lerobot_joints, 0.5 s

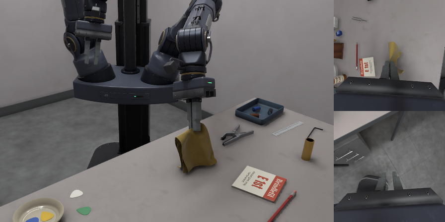R joints -55 21 -24 99 -25 60 22, 446 -61 948, 32 -6 -95, 31 -94 16, 18. L joints 6 51 16 52 -42 55 -34, 732 267 871, 47 6 -88, -63 -67 -39, 3. Torso joints 372. Camera 1516 213 1278, -91 -2 -42, -4 100 3
{"right_j1.pos": -54.7, "right_j2.pos": 20.6, "right_j3.pos": -24.0, "right_j4.pos": 99.2, "right_j5.pos": -24.8, "right_j6.pos": 60.0, "right_j7.pos": 21.7, "right_grip.pos": 16, "left_j1.pos": 6.5, "left_j2.pos": 50.6, "left_j3.pos": 15.6, "left_j4.pos": 51.7, "left_j5.pos": -42.4, "left_j6.pos": 54.6, "left_j7.pos": -33.7, "left_grip.pos": 3, "t1.pos": 371.6}

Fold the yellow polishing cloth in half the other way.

{"right_j1.pos": -54.7, "right_j2.pos": 20.7, "right_j3.pos": -24.0, "right_j4.pos": 99.2, "right_j5.pos": -24.8, "right_j6.pos": 60.0, "right_j7.pos": 21.6, "right_grip.pos": 16, "left_j1.pos": -4.9, "left_j2.pos": 44.4, "left_j3.pos": 1.1, "left_j4.pos": 78.2, "left_j5.pos": -59.3, "left_j6.pos": 35.7, "left_j7.pos": -6.1, "left_grip.pos": 0, "t1.pos": 371.6}
